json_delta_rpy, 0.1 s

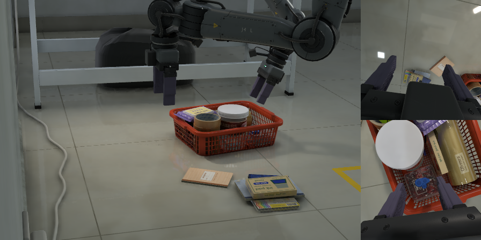R -53 -445 165, 41 -2 -91, -3 -100 1, 61. L 393 -8 334, 0 0 -100, 0 -100 0, 94. Base. Camera 748 1400 783, -26 -91 -34, -96 27 2

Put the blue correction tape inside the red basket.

{"right": {"position": {"x": 0.4, "y": 0.3, "z": 6.6}, "grip": 1.00}}
